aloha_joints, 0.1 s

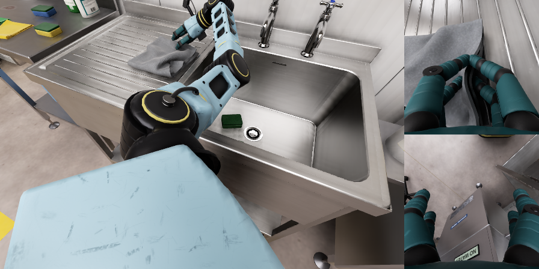R joints 145 54 -126 110 -59 91 136, 418 -242 1033, 0 0 -100, 0 100 0, 112, tips 19 -66 131, 19 66 131, -19 66 131, -19 -66 131. L joints 67 35 64 49 87 83 -42, 241 802 937, -59 47 -65, 75 63 -22, 0, tips 18 2 132, 19 -8 132, -19 -17 132, -19 4 132. Torso joints 611. Camera 78 70 1302, 20 56 -80, 94 -34 0
[1.163, 0.615, 1.123, 0.852, 1.516, 1.443, -0.739, 0.00, 0.018, 0.002, 0.132, 0.019, -0.008, 0.132, -0.019, -0.017, 0.132, -0.019, 0.004, 0.132, 2.522, 0.945, -2.203, 1.919, -1.032, 1.586, 2.376, 1.00, 0.019, -0.066, 0.131, 0.019, 0.066, 0.131, -0.019, 0.066, 0.131, -0.019, -0.066, 0.131, 0.611]

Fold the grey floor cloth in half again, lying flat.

[1.162, 0.609, 1.127, 0.862, 1.523, 1.432, -0.743, 0.00, 0.018, -0.013, 0.123, 0.019, 0.015, 0.120, -0.019, 0.006, 0.122, -0.019, -0.017, 0.119, 2.522, 0.945, -2.203, 1.919, -1.032, 1.586, 2.376, 1.00, 0.019, -0.066, 0.131, 0.019, 0.066, 0.131, -0.019, 0.066, 0.131, -0.019, -0.066, 0.131, 0.611]
